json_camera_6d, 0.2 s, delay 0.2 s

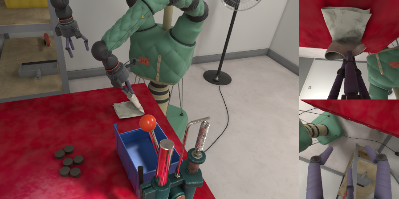R -355 -237 1191, 14 78 61, -34 62 -71, 87. L -85 -36 1079, 39 60 70, -77 -20 60, 5. Camera 1442, 7 -80 -60
{"right": {"position": [-0.355, -0.237, 1.191], "rotation": [0.931, 0.107, -0.348, -0.337, 0.617, -0.711], "gripper": 0.087}, "left": {"position": [-0.085, -0.036, 1.079], "rotation": [-0.502, 0.773, -0.387, -0.772, -0.199, 0.604], "gripper": 0.005}}

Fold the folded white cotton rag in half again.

{"right": {"position": [-0.355, -0.237, 1.191], "rotation": [0.931, 0.107, -0.348, -0.337, 0.618, -0.711], "gripper": 0.087}, "left": {"position": [-0.122, -0.004, 1.082], "rotation": [-0.419, 0.866, -0.273, -0.737, -0.148, 0.660], "gripper": 0.000}}
